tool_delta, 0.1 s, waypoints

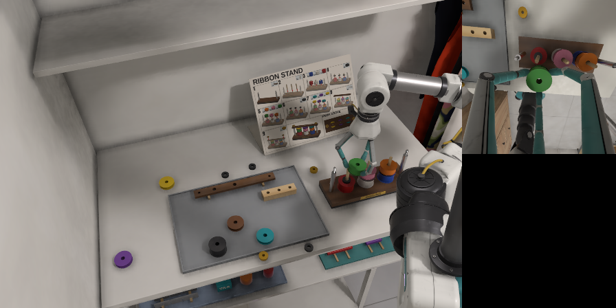R 337 964 905, 0 100 0, 98 0 -19, 48, tips 0 -30 198, 26 15 199, -27 16 199. Base. Camera 1133, -5 70 71, 100 7 0

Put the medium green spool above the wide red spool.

R517485501500500500485t500516496i477486492m522487493 B500500500
